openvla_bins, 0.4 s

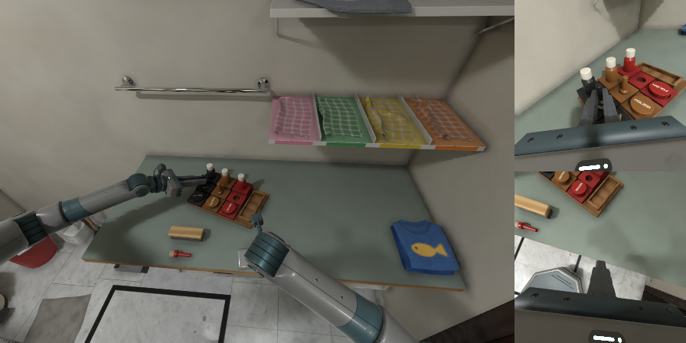R 17 266 706, -1 40 92, 100 -7 4, 0. L -242 38 1039, 74 -5 67, 57 57 -59, 12. Base. Camera 834, -3 -71 -71

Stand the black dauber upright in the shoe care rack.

128 128 128 128 128 128 0 128 132 132 128 128 128 0 128 128 128
